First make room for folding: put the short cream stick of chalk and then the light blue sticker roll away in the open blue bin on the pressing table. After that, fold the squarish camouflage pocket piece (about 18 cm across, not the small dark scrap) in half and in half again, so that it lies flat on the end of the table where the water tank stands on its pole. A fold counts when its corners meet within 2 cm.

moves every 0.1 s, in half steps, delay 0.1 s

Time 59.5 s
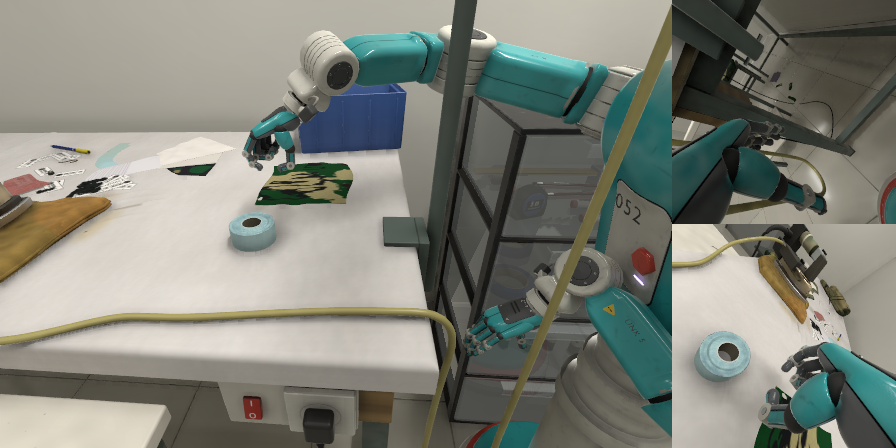C531 R469547361495599488400496507012t511515572i511546573m504529549r494527544l486526539e539516384 L551604336500600500600500491063t510508581i514431582m503430583r492430580l481431568e584582285

R485518454498484500500
R500506484500494500500
hold
hold
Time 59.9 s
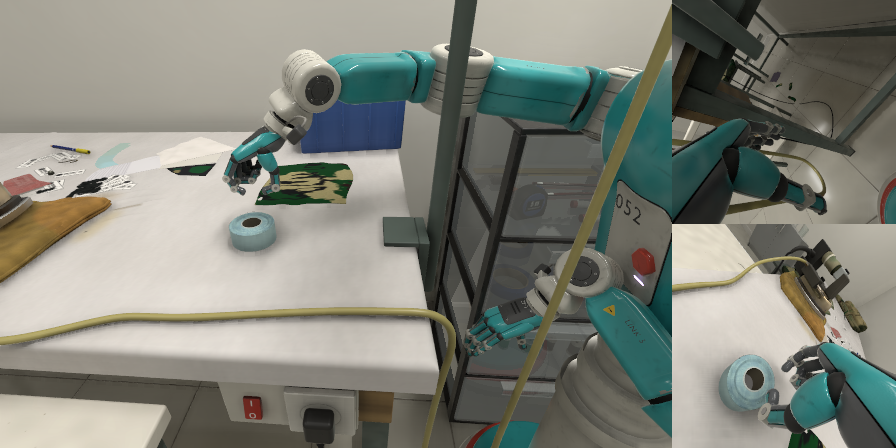C531 R467550356496599488400496499012t511515572i511546573m504529549r494527544l486526539e537519377 L551604336500600500600500491063t510508581i514431582m503430583r492430580l481431568e584582285

hold
hold
R506498501
R508498503
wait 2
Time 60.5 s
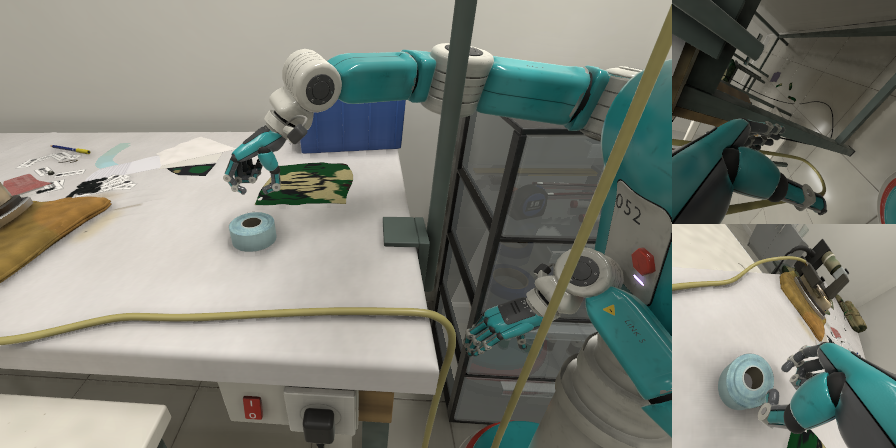C531 R467550356496599488400496499012t511515572i511546573m504529549r494527544l486526539e537519378 L551604336500600500600500491063t510508581i514431582m503430583r492430580l481431568e584582285

hold
Ri500501500
Rt500496505i499508503m500501505r500500502
Rt500484509i500522504m499512519r499502514l500499506
Rt500471505i502532499m498537526r498523531l498508523
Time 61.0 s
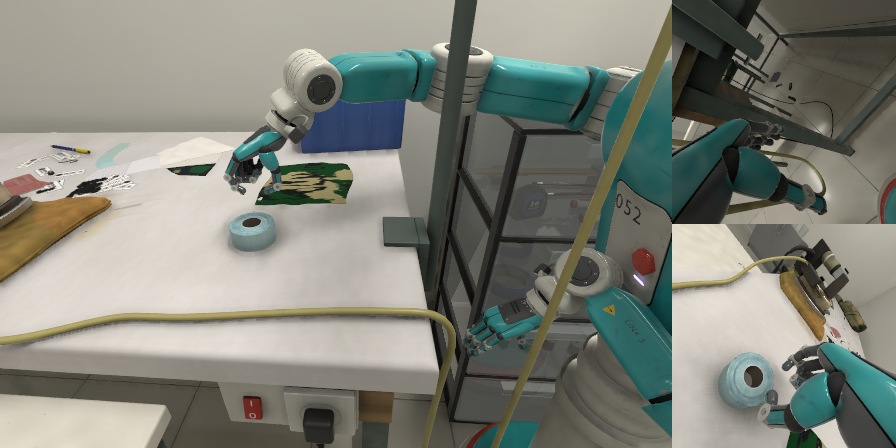C531 R467550356496599488400496499022t511510577i510555577m504530556r493526547l486525541e537519378 L551604336500600500600500491063t510508581i514431582m503430583r492430580l481431568e584582285

Rt499466494i503530494m499552517r497548528l495534528
Rt498475490m500548503r499557511l493554512
Rt499486490i502510495m500528494r500541495l494548494
Rt500495495r501516494l498527485
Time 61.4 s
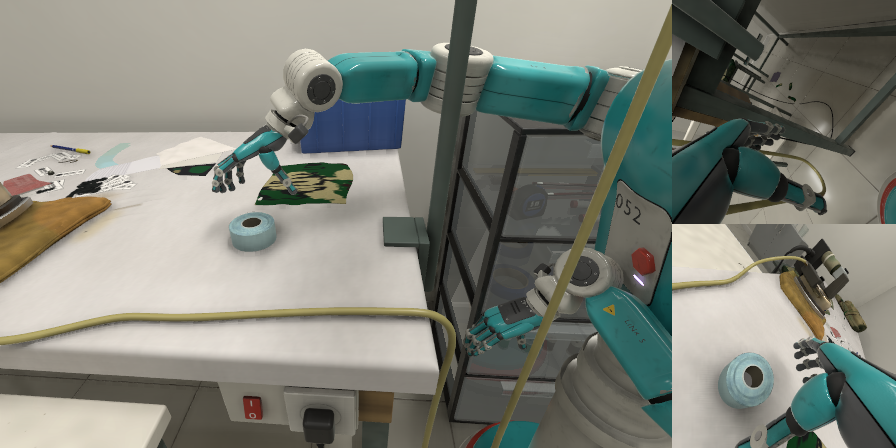C531 R467550356496599488400496499063t510477572i513585571m503585573r491581573l479574564e537519378 L551604336500600500600500491063t510508581i514431582m503430583r492430580l481431568e584582285

Rr500507495l500509491
R504504499t500503503i500496504m500496504r500496503l502499501
R497520492t500504504l502497503
R492534487500498500500t500504504m500495504r500496504
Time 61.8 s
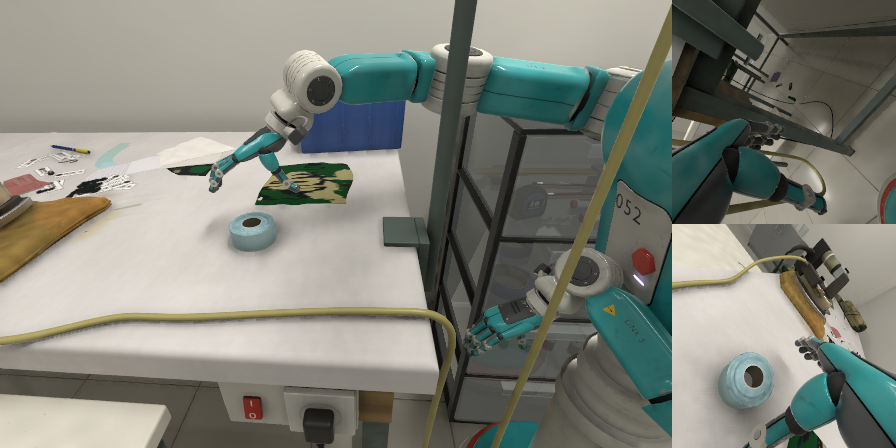C531 R466553355496599488400496499063t510478573i514584573m503584575r492582573l481578560e537520377 L551604336500600500600500491063t510508581i514431582m503430583r492430580l481431568e584582285

R494538487t500503503i500495504m500496503r500498502
R501536492
R504536497t500502501i500497502m500498501
R506532499i500498501m500498501
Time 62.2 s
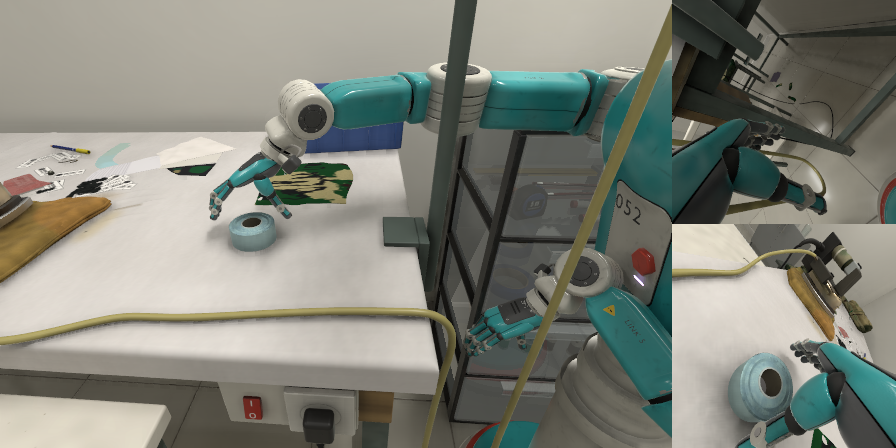C531 R464560354497599488400496498063t510481575i514580576m503581577r492581574l481578560e536525372 L551604336500600500600500491063t510508581i514431582m503430583r492430580l481431568e584582285

R508516499i500500499m500499500
Ri500501499
hold
hold
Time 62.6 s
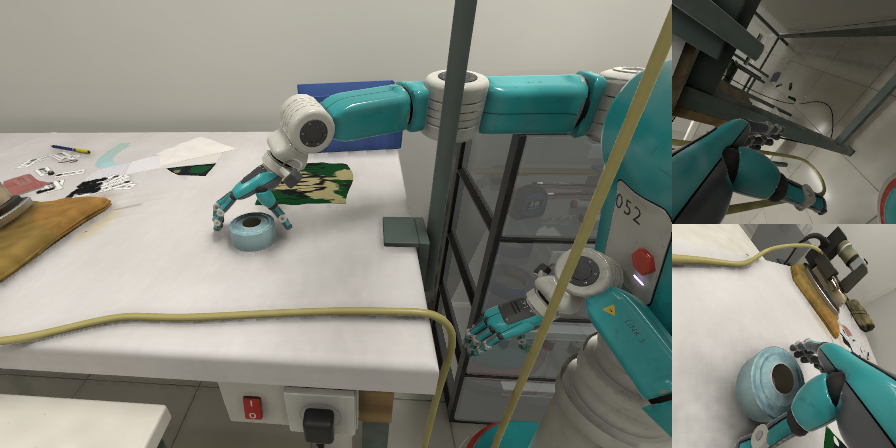C531 R464562354497599488400496498063t510482575i514580576m503580577r492581574l481578560e536526373 L551604336500600500600500491063t510508581i514431582m503430583r492430580l481431568e584582285

hold
Rt500501501i500498501m500498501r500497502l500498502
Rt500510506i500489507m500488506r500487506l500490508
Rt500511506
Rt500510505i500488505m500489504r500488504l501490506
Rt500512502i500486502m500490501r500492501l501490505
R506500499t500506501i500497501m500494500
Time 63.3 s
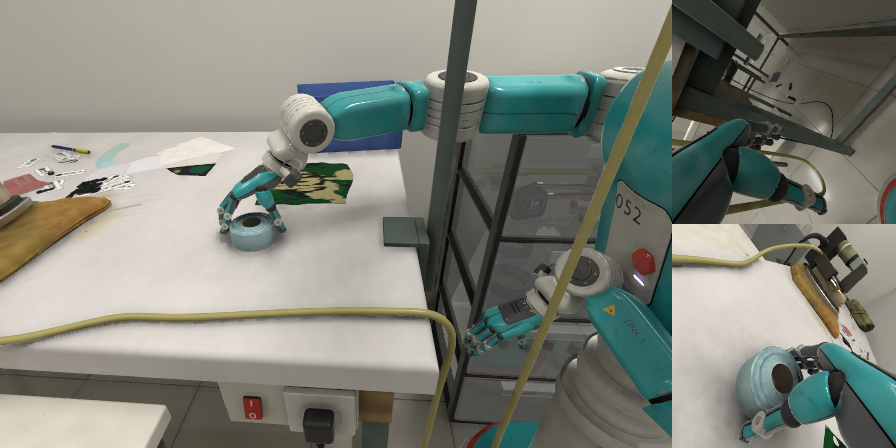C531 R464562354497599488400496498063t510492581i514568582m503567583r492567580l482566569e536526373 L551604336500600500600500491063t510508581i514431582m503430583r492430580l481431568e584582285

Rt500498499i500504499m500495500r500495500l500496502
Rt500507501i500495500m500499500r500494500l500497501
Rt500516502i500486501m500497500
Rt501527501i500484501m500495500
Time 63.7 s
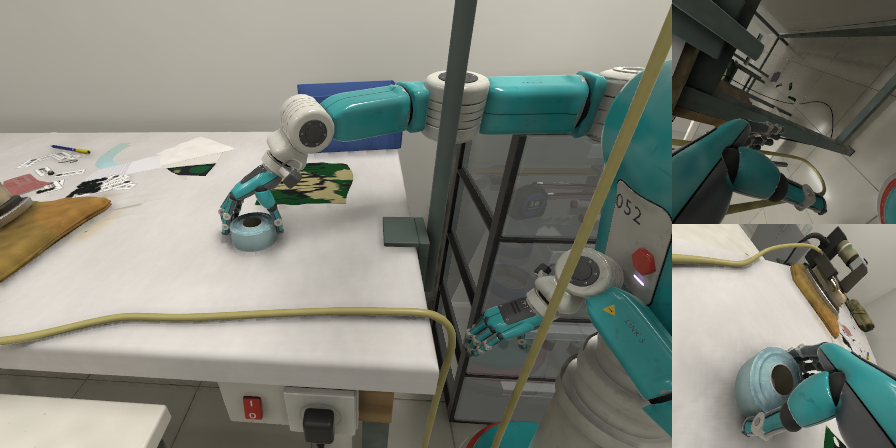C531 R464562354497599488400496499058t510496582i514564582m503564582r492559580l482559572e536527372 L551604336500600500600500491063t510508581i514431582m503430583r492430580l481431568e584582285

Rt501526500i500488501m500493500
Rt501525500m500492500r500497500
Rr500496500
Ri499487501
hold
R506498501
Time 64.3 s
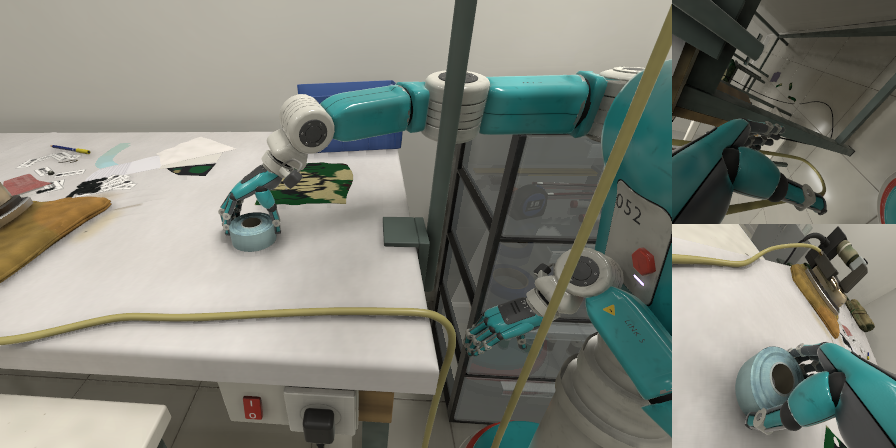C531 R464562354497599488400496498056t510498582i514564582m503563582r491558580l482559572e536526372 L551604336500600500600500491063t510508581i514431582m503430583r492430580l481431568e584582285

R508488503
R511472506
R514458516
R520450525
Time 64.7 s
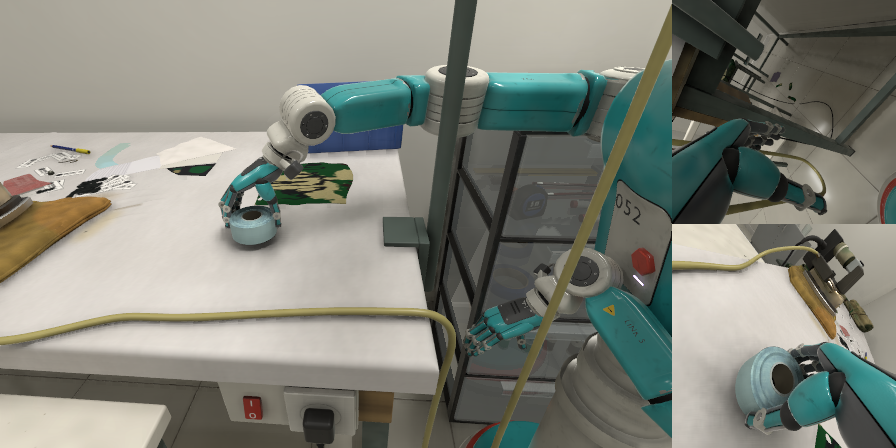C531 R465557355497599488400496499056t510498582i514564582m502563583r491558580l482559572e536524376 L551604336500600500600500491063t510508581i514431582m503430583r492430580l481431568e584582285

R526448543500506500500e515464550 Le498500502
R531448560500512500500e523462559
R535452576502518502500e530466564
R537456586502522502500
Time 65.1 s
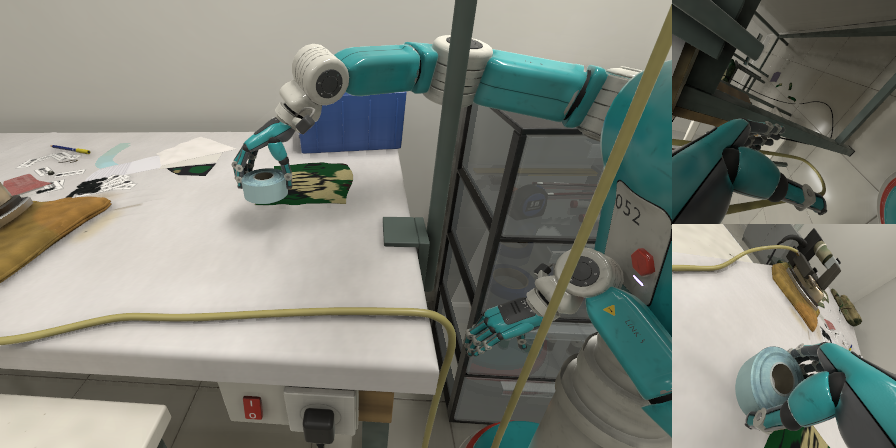C531 R471545370494599489400495509056t510498582i514564582m502563583r491558580l482559572e541515389 L551604336500600500600500491063t510508581i514431582m503430583r492430580l481431568e584582285

R538458592502522502500t500523500
R538458592502522502500
R537458590502524502500
R537458590502524502500
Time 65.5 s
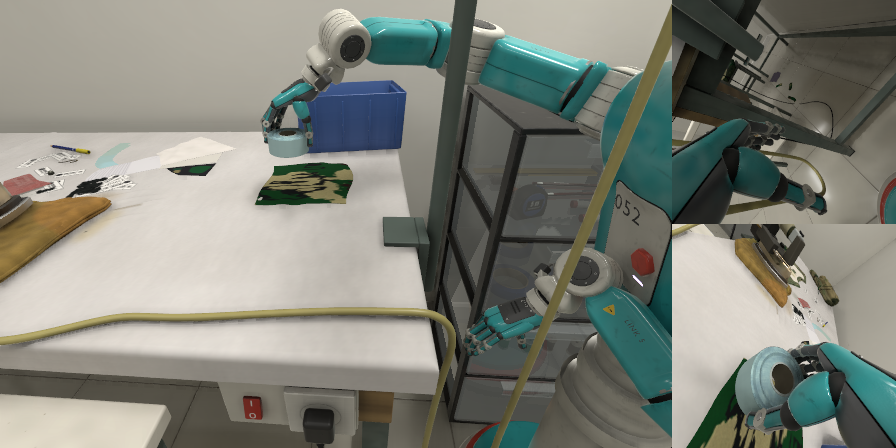C531 R478538388492599491403494524056t510498582i514564582m502563583r491558580l482559572e550512402 L551604336500600500600500491063t510508581i514431582m503430583r492430580l481431568e584582285

R539460589500522502500
R542464591500522500500e535490529
R543470591502522500500e534490525
R543474591502522500500
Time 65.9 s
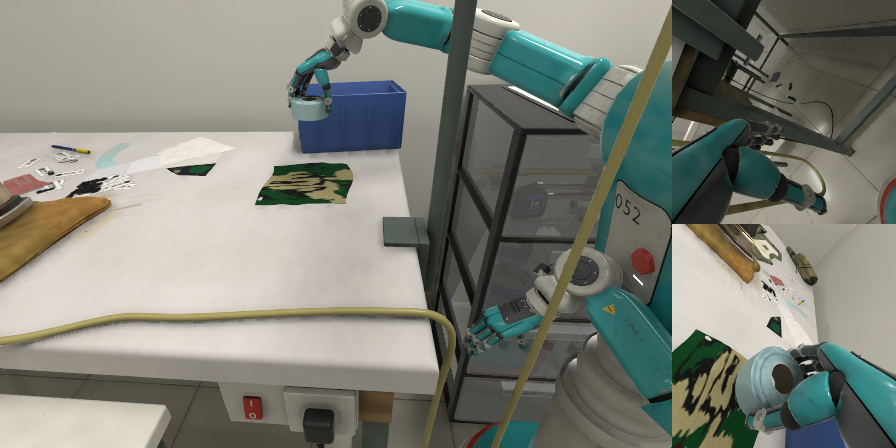C531 R487530411490599493409493541056t510498582i514564582m502563583r491558580l482559572e558509409 L551604336500600500600500491063t510508581i514431582m503430583r492430580l481431568e584582285

R546476592500522500500t499523500
R546476592500522500500
R545480590500520500500
R543486587500518502500
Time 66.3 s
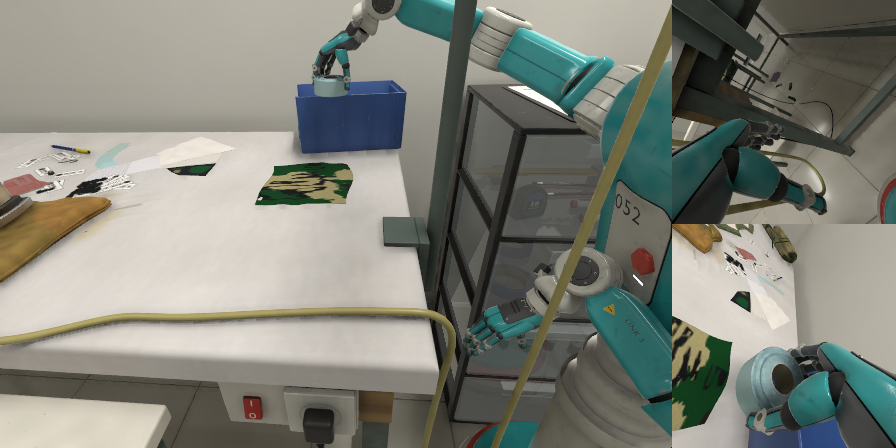C531 R495526429489599494416494553056t509498582i514564582m502563583r491558580l482559572e564510414 L551604336500600500600500491063t510508581i514431582m503430583r492430580l481431568e584582285

R541492585501516504500
R538498581501514506500
R536504580499512506500
R536506578497510507500
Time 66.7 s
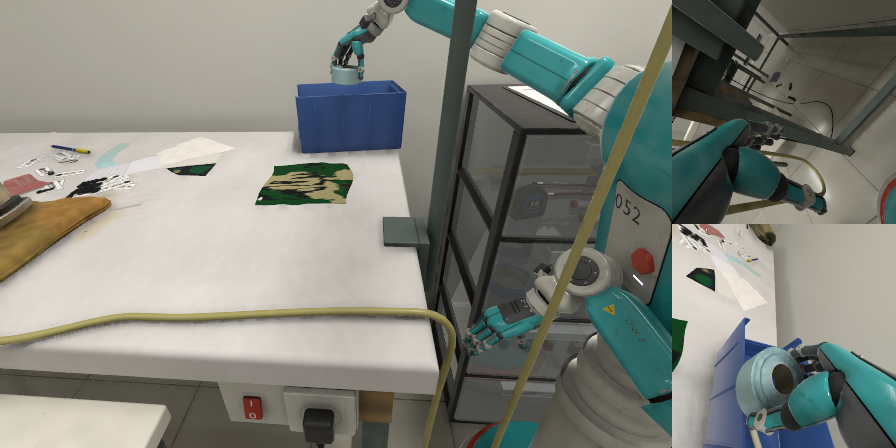C531 R502526448484599494422491562056t509498582i514564582m502563583r491558580l482559572e566512415 L551604336500600500600500491063t510508581i514431582m503430583r492430580l481431568e584582285

R528504553499508504500
R515500518
hold
hold
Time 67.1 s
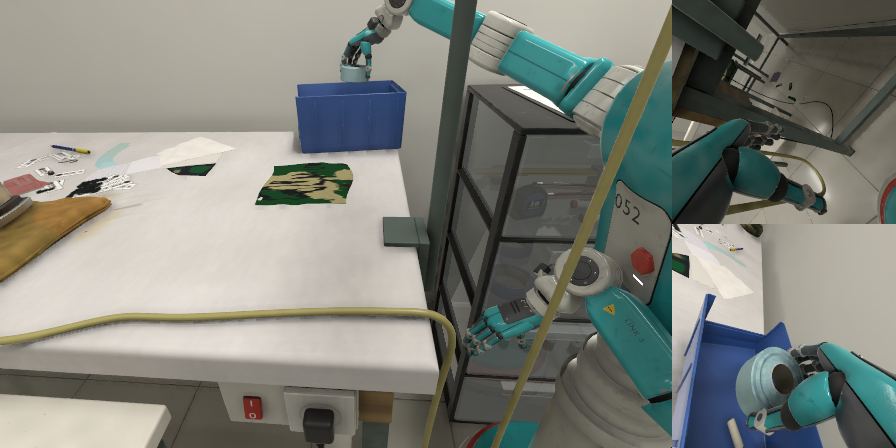C531 R505526455483598494424490565056t509498582i514564582m502563583r491558580l482559572e565511414 L551604336500600500600500491063t510508581i514431582m503430583r492430580l481431568e584582284

hold
hold
hold
R501498492
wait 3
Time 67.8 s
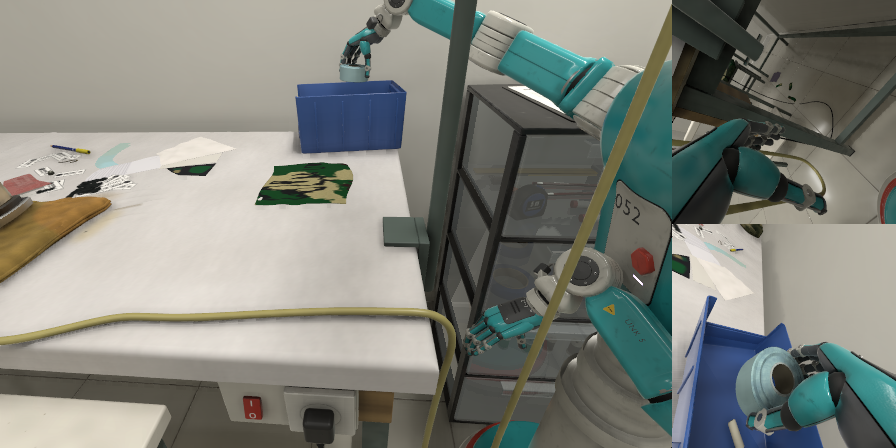C531 R505526454483598494424490565056t509498582i514564582m502563583r491558580l482559572e565511414 L551604336500600500600500491063t510508581i514431582m503430583r492430580l481431568e584582285

R502522498498500498500
R502546498495498497500t501523500r501496500
R502556498495498497500
R502556498495498495500
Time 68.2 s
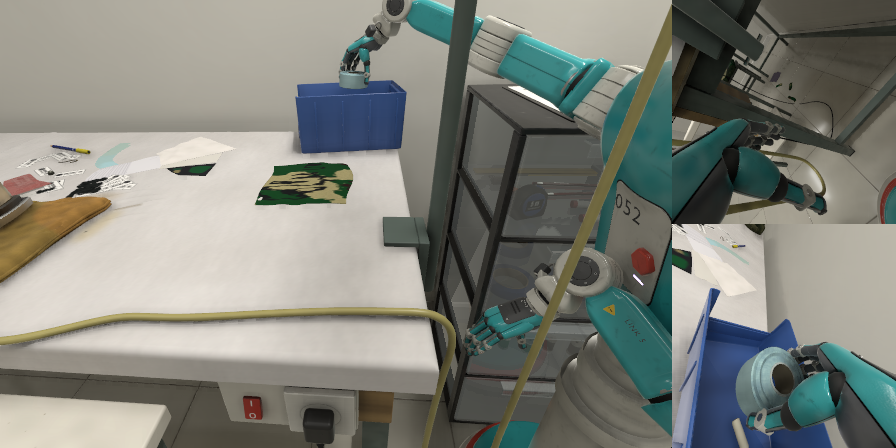C531 R505534455484598492424493564056t510498582i514564582m502563583r492558580l482559572e566515416 L551604336500600499600500491063t510508581i514431582m503430583r492430580l481431568e584582285

R502556498495498495500
R499554496495498495500
R499554494495500495500
R499552490497500494500
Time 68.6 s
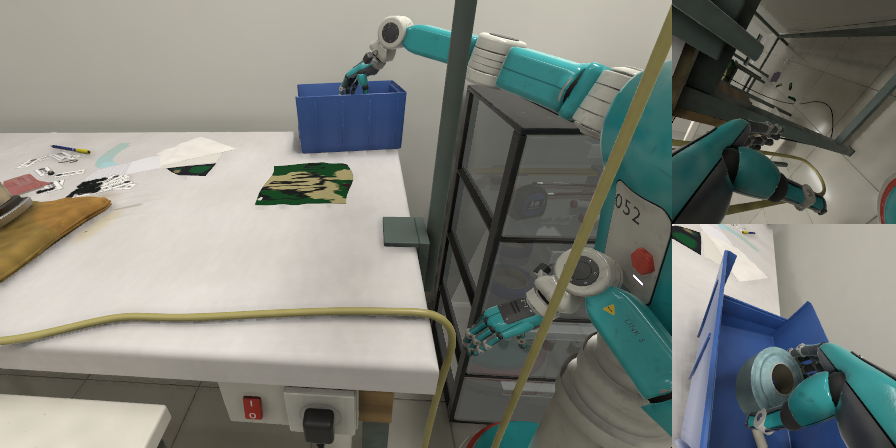C531 R504545455488599488423499564056t510498582i514564582m502563583r492558580l482559572e565520416 L551604336500600500600500491063t510508581i514431582m503430583r492430580l481431568e584582284

R500544488497500492500e487510496 Le498500500
R500536486495502491500
R500528486495502493500
R500522486495502495500
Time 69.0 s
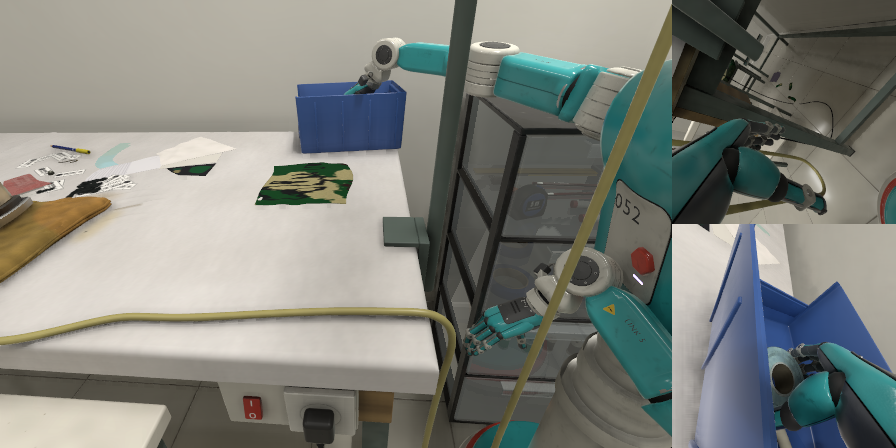C531 R503555453494599485424505564056t510498582i514564582m502563583r492558580l482559572e562522415 L551604336500600500600500491063t510508581i514431582m503430583r492430580l481431568e584582284

R503512492
R503502493
hold
hold
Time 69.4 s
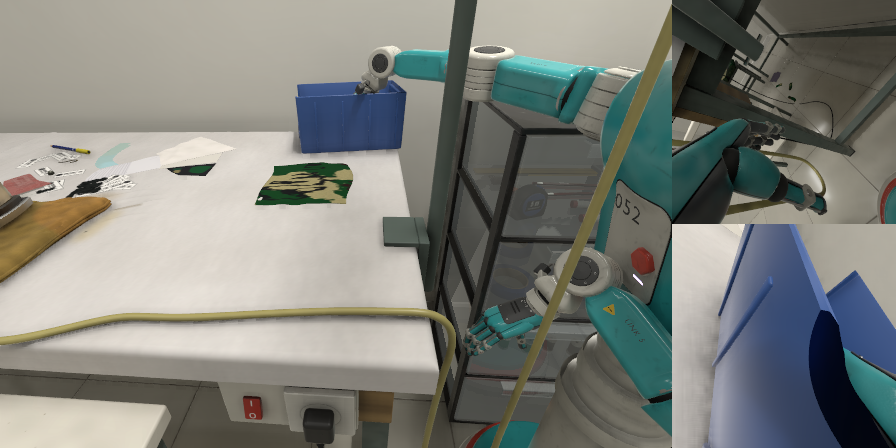C531 R503557452496599483424508565056t510498582i514564582m502563583r492558580l482559572e562523415 L551604336500600500600500491063t510508581i514431582m503430583r492430580l481431568e584582284

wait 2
Rt500511501i500493501m500496500r500498500
Rt500499500i500500501m500499500r500499500
Rt500498500i500502500m500502500r500502500l500502499
Rt500497500i500504500m500505500r500505500l500504499
Rt500495499i500507498m500509499r500515498l500511495
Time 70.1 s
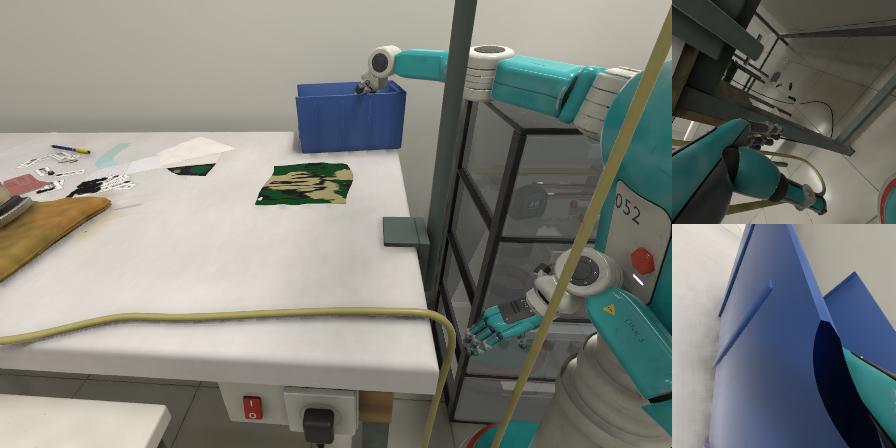C531 R503557452496599483424508565063t510494581i514568582m502566583r492560580l482561571e562523415 L551604336500600500600500491063t510508581i514431582m503430583r492430580l481431568e584582284

Rt500495498i500506498r500512499l500508496
Rt500497499i500503499m500504499
Rl500503498
hold
hold
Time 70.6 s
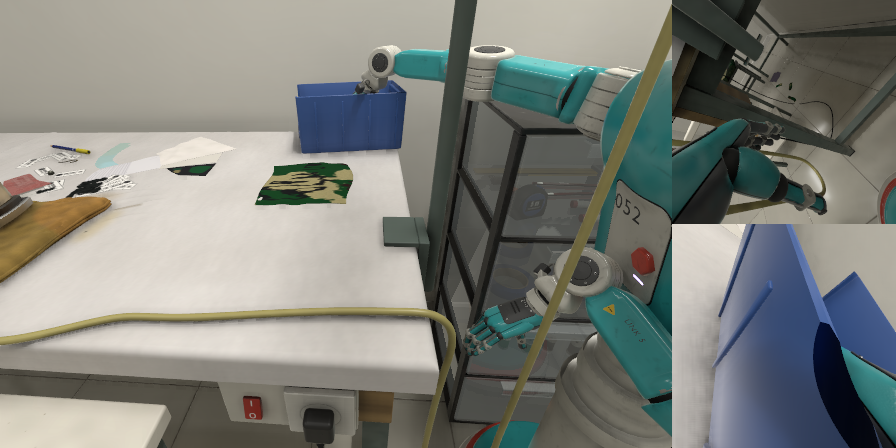C531 R503557452496599483424508565063t510489580i514572581m502572582r491572579l482571566e562523415 L551604336500600500600500491063t510508581i514431582m503430583r492430580l481431568e584582284

R506490499502500502500 L504540514507510495500t500488501i500512501m500512500r500512500l500509504
R508480503505498503500i500499500 L506582529513520490500
R509472505505498505500 L509596531514524488500t500488500i500512500m500512500r500511500l500509504
R509466505503498508500 L509590523514522488500t500492500i500507500m500505500l500508501
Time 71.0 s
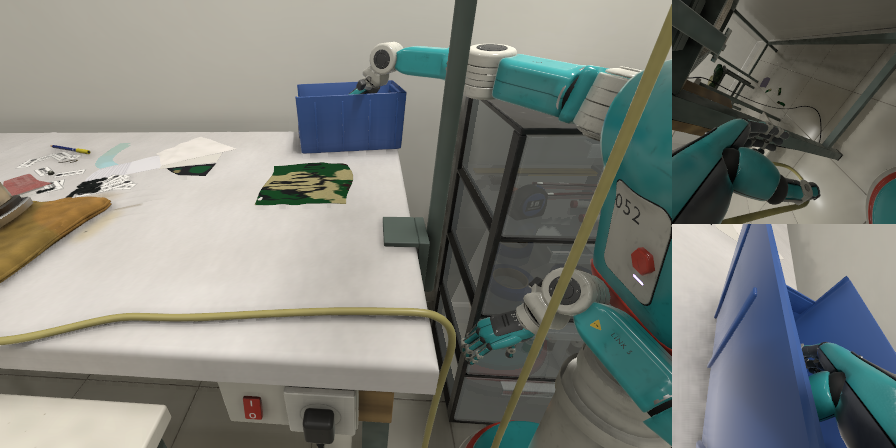C531 R503554453494599486423504564063t510489580i514571581m502572582r491572579l482571566e563522416 L552618341507600506598495479044t510496582i514443583m503442583r492441580l481440572e584582283

R508460503503500508500 L518570495514520486500t500496500i500503500m500505500r500505500e484494476
R508454501503500508500 L527548464514520484500t500494500m500501500r500504500
R508452499503500506500 L535526432514518482500t501483497i500507499m500504499
R508450497505500505500 L542512411514516482500t500493499i500504499
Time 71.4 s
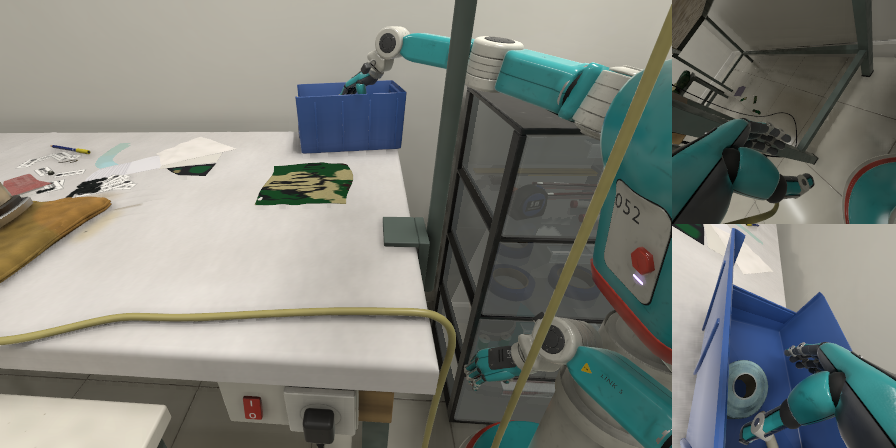C531 R504545455489599487423499564063t510490580i514571581m502572582r491572579l482571566e565519416 L558629335520597514593486465031t510487582i514447583m503446583r492446580l481446572e582579273

R507450495505502505500 L544506401514516482500t500504500i500500499m500501500
R507450495505502505500 L544504399511516480500i500497500
R503450493505502505500 L542504401511516480500
R500450488505502503500 L540502401511518480500
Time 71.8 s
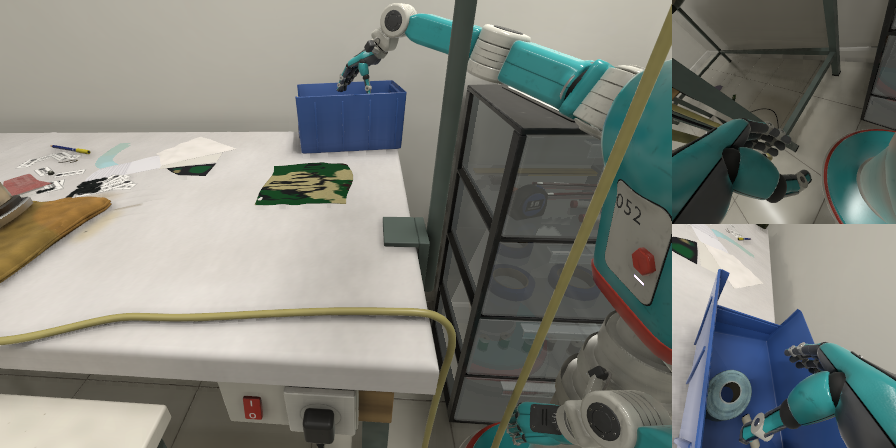C531 R505534455485598491424494565063t510490580i514571581m502572582r491572579l482571566e566515416 L567630314535592520585478452033t510490582i514448582m503447583r492446580l481446572e583566254

R496456474507498503500 L533500406511518480500
R490464461507494503500 L518494415512514482500
R482478448504488501500 L486482429502504488500
R477488437504482499500 L452472446493496491500
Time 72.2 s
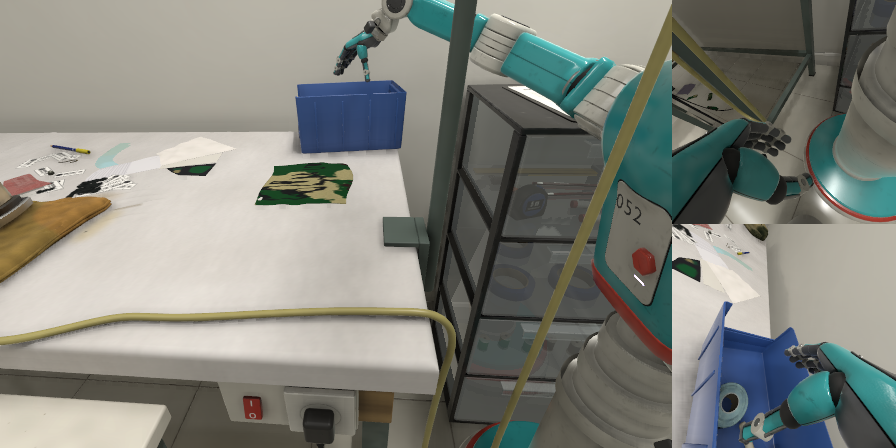C531 R502527447483598494421490561063t510490580i514571581m502572582r491572579l482571566e567512416 L570628296548585521577471443034t510491582i514448583m503447583r492446580l481446572e576553245

R474496431504480497500e497490494 L426464462487494492500
R474500429504480497500e493492495 L413458470487492494500e447454496
R476504429504478497500e489498494 L407454473487492494500
R476512431504476497500 L405454473485492494500
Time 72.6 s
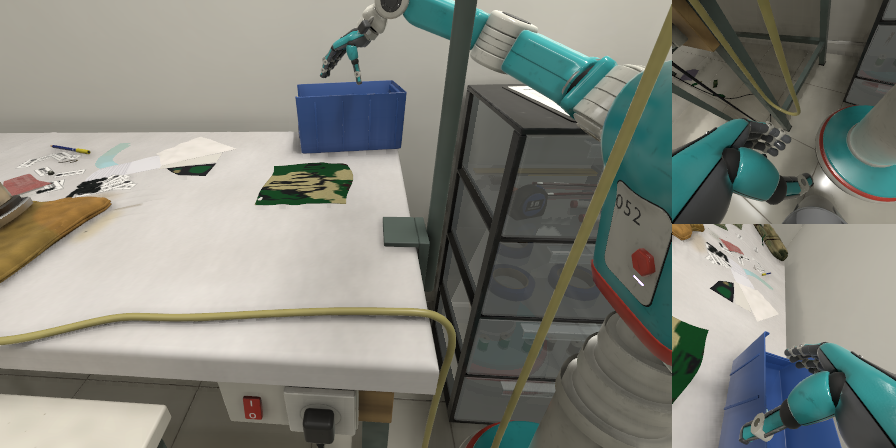C531 R496527432486599495413490548063t510490580i514571581m502572582r491572579l482571566e567511415 L552620288551584516578461451034t510491582i514448583m503447583r492446580l481446572e566543244

R474522435502474498500 L407452473487492494500
R475530439501470496500 L407452473487492494500
R477534439501468496500 L407454473487492494500
R477536439501468496500 L407454473487492494500
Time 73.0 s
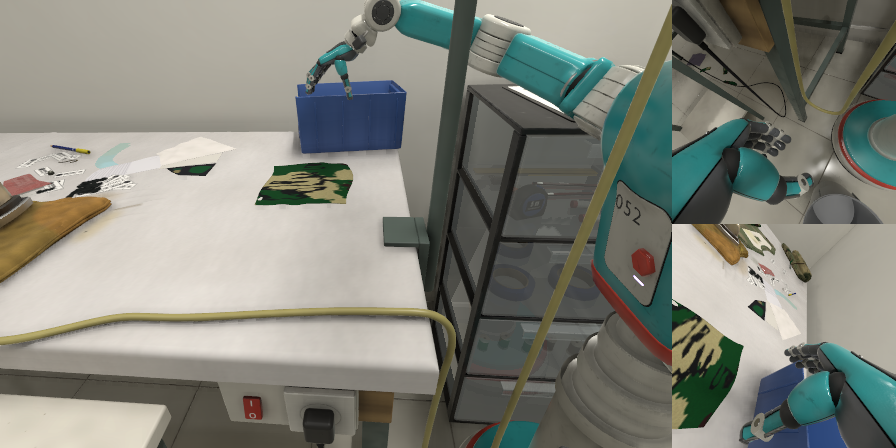C531 R490533419490599494404492528063t510490580i514571581m502572582r491572579l482571566e563513414 L532610282555583510579453460034t510491582i514448583m503447583r492446580l481446572e560539245

R477538441501468496500 L407454473487492494500
R477538441501468496500 L409452475487492496500
R477538441501468496500 L420444481488492498500
R480540444501468496500 L438434489490492501500
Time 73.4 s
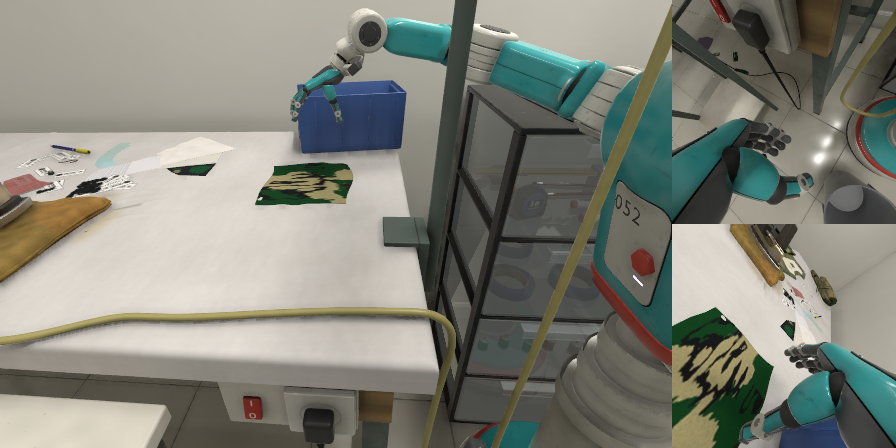C531 R484541406495600494400495504063t510490580i514571581m502572582r491572579l482571566e557516411 L513599276558581506579447469034t510491582i514448583m503447583r492446580l481446572e552538250

R483540450501474496500 L460418502497494508500
R485542454503482495500e470510474 L477404511502496514500
R488544457504486497500 L490396518503496518500
R490544461502488498500 L495394521503494520500
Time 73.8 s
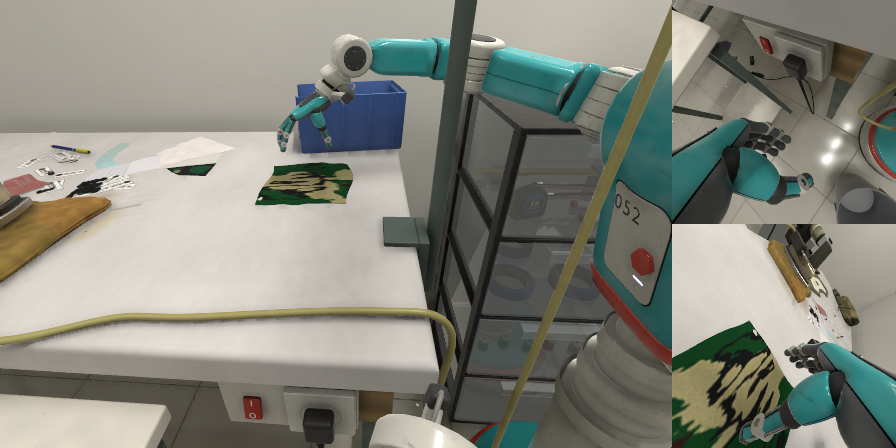C531 R480552395499600496401499487063t510490580i514571581m502572582r491572579l482571566e552518407 L506577278548587508585455473034t510491582i514448583m503447583r492446580l481446572e552531249

R494540471500490498500 L494396525505494520500
R497536478500492498500 L488402530505496518500e494468503
R498530488 L478418544503496520500e480470515
R501526496 L468432559501496524500
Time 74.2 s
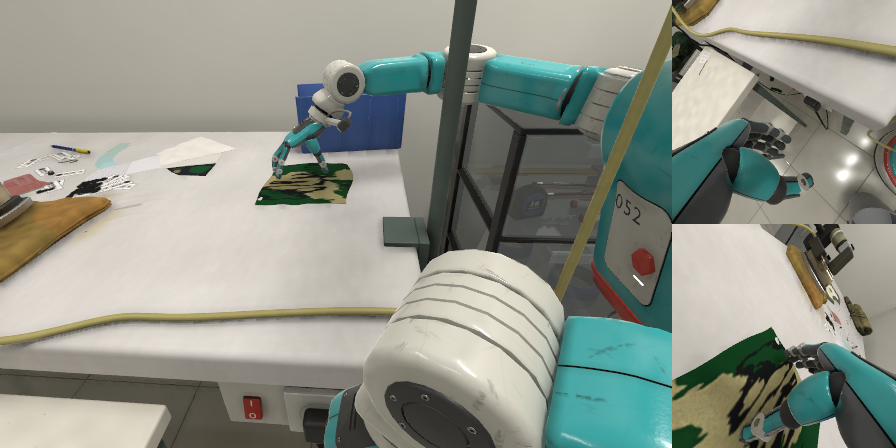C531 R479560391501600496402500483063t510490580i514571581m502572582r491572579l482571566e549522404 L501558286534593512592469475034t510491582i514448583m503447583r492446580l481446572e552525249

R504522499 L460446573502498526500
R506520499 L456460575501498524500
R504512499 L473478550502498516500
L493492519
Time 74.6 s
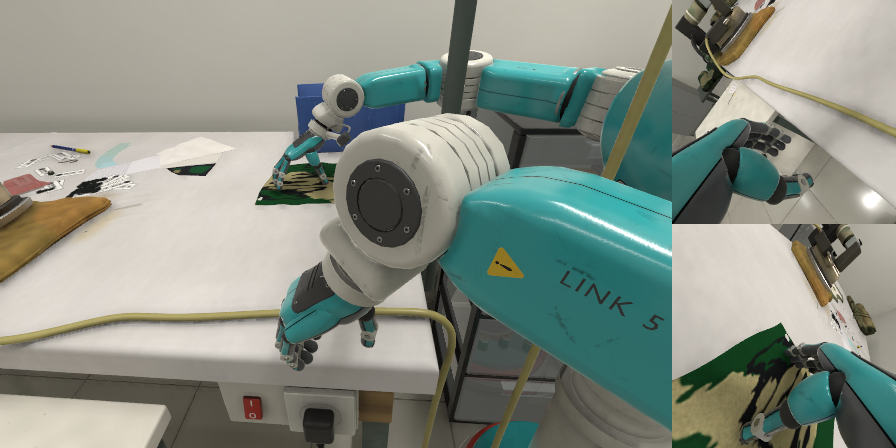C531 R479563391501600496401500483063t510490580i514571581m502572582r491572579l482571566e549524404 L493551299521597513596483476034t510491582i514448583m503447583r492446580l481446572e545522255

hold
hold
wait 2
R504500501
R507500503 L504498497
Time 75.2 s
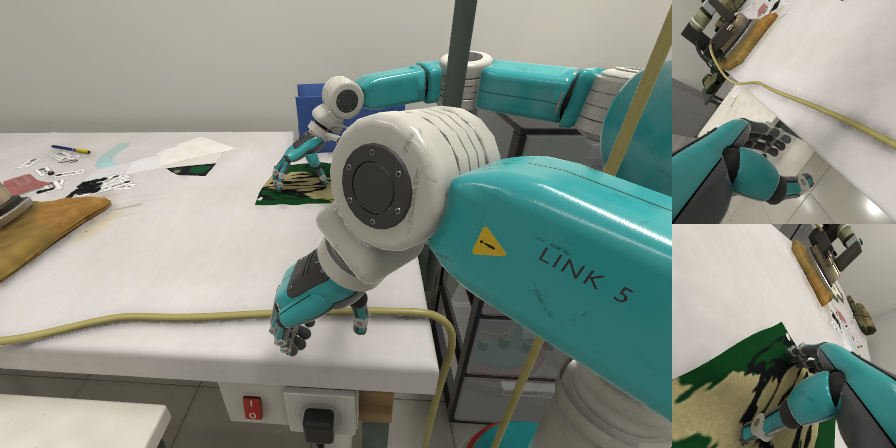C531 R479563391501600496402500483063t510490580i514571581m502572582r491572579l482571566e549524404 L493551299520597513596483476034t510491582i514448583m503447583r492446580l481446572e545522255

hold
R504498499 L504498499
hold
hold
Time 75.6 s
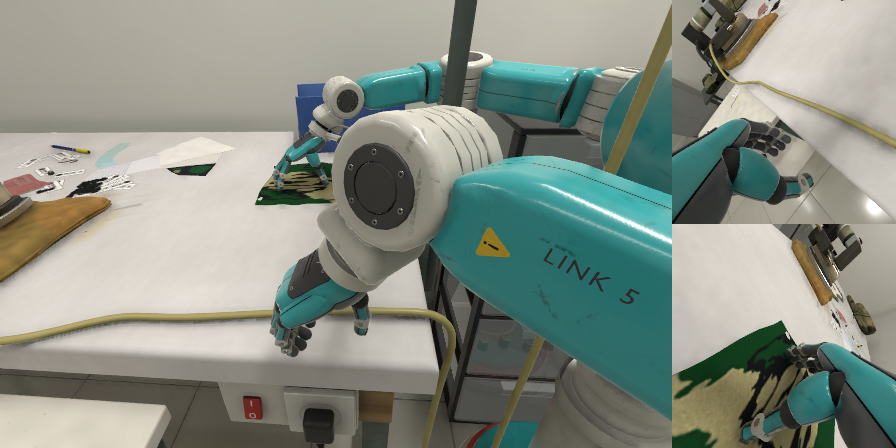C531 R479563392501600496401500483063t510490580i514571581m502572582r491572579l482571566e549524405 L493551298520597513596483476034t510491582i514448583m503447583r492446580l481446572e545522255

R504500499
R506504499
R506506497
R504506497
R504504499
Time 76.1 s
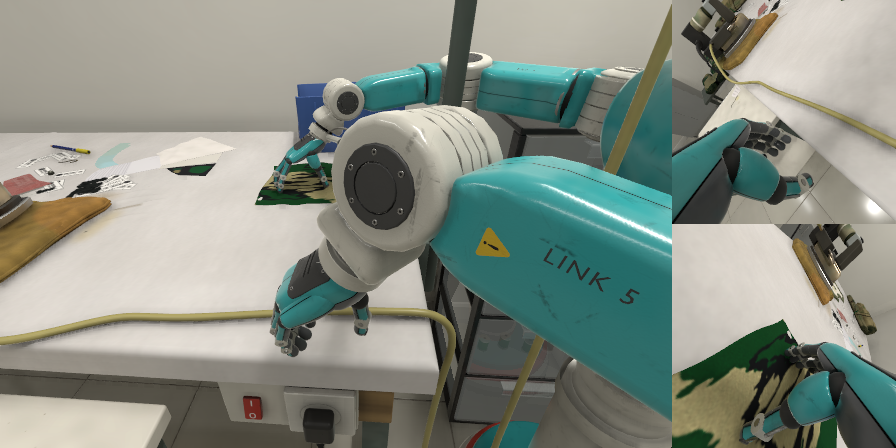C531 R479565391501600496401500483063t510490580i514571581m502572581r491572579l482571566e549525405 L493551298520597513596483476034t510491582i514448583m503447583r492446580l481446572e545522255

R504504499
R503504495
R501504490
R499502480m501500501
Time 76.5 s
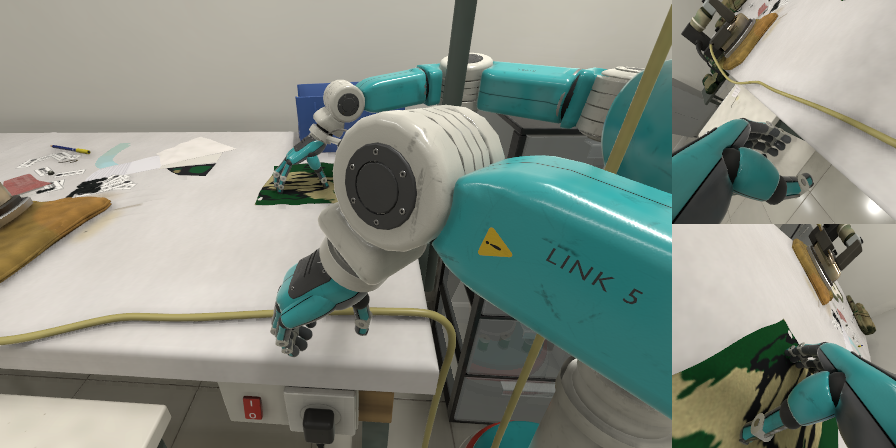C531 R479565391500600496401499483063t509489580i514571581m501572581r491572579l482571566e549525404 L494551299520597513596483476034t510491582i514448583m503447583r492446580l481446572e545522255

R500502470m502500501
R498502462t501501500m503500501
R498502456
R497502450m504499501
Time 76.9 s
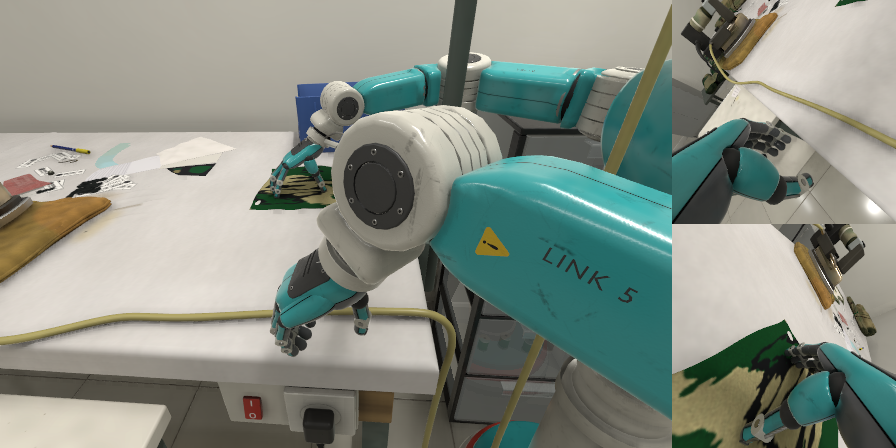C531 R478565385500600496401499483063t509490580i514571581m501573581r491572579l482571566e547524402 L493551299521597513596483476034t510491582i514448583m503447583r492446580l481446572e545522255

R496502448
R496502446m503498501
R496502446
R496502448m502497501
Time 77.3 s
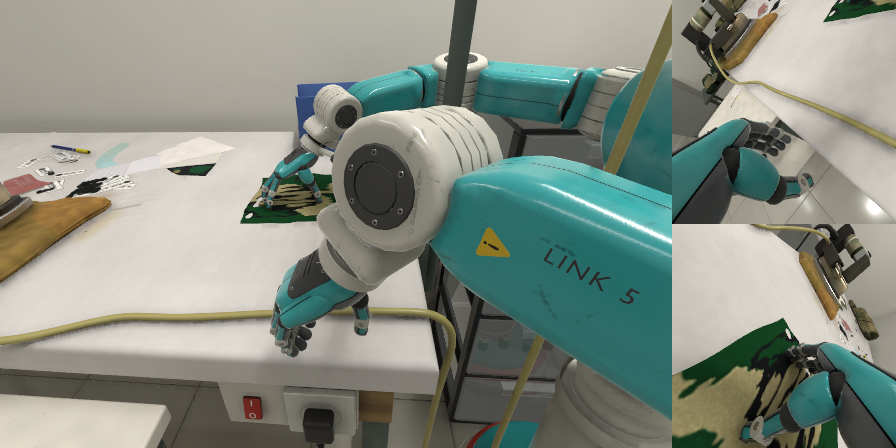C531 R476565374500600496401499483063t510490580i514571581m503574581r491572579l482571566e544524397 L493551298520597513596483476034t510491582i514448583m503447583r492446580l481446572e545522255

R496502448
R496502448
R496502448
R496502448
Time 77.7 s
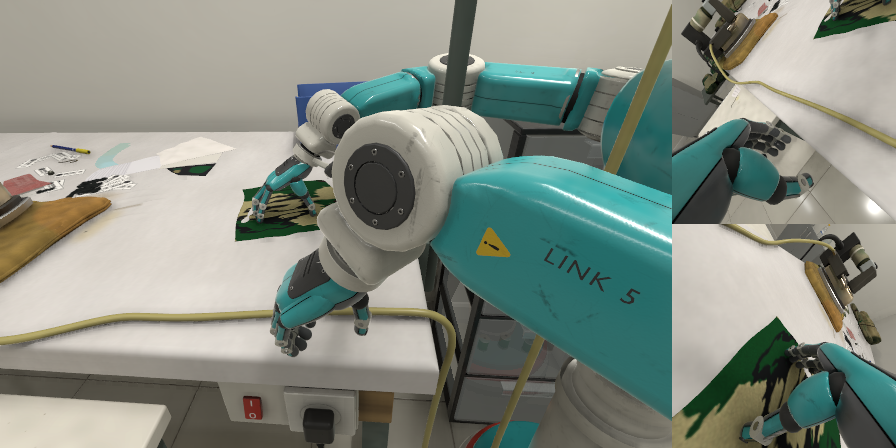C531 R474565364500600496401499483063t510490580i514571581m503572581r491572579l482571566e540524390 L493551298520597513596483476034t510491582i514448583m503447583r492446580l481446572e545522255

R497502450
R498502456m501499501
R498502462
R500502470
